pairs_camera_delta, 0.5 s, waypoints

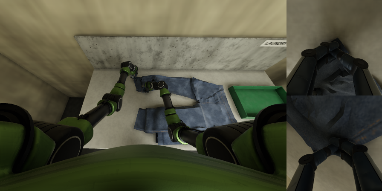R 9 -56 938, -38 24 89, 81 54 20, 0, tips 0 0 142, 12 0 145, -12 1 144. L -90 -184 999, 0 45 89, 63 -69 36, 0, tips 0 0 144, 12 0 146, -12 -1 146. Base. Head 0 63. Camera 826, 0 -45 -89

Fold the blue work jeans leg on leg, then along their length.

R: position x=+0 y=+2 z=+3 rotation rx=-0.2 ry=+0.1 rz=-0.1 grip=+1 thumb thumb_x=+0 thumb_y=+18 thumb_z=-12 index index_x=+0 index_y=-15 index_z=-8 middle middle_x=+0 middle_y=-13 middle_z=-7 | L: position x=-4 y=-10 z=+7 rotation rx=+0.1 ry=+0.0 rz=+0.0 thumb thumb_x=+0 thumb_y=-22 thumb_z=-14 index index_x=+0 index_y=+19 index_z=-11 middle middle_x=+0 middle_y=+18 middle_z=-11 | base forward=+0 left=+0 turn_left=+0.0
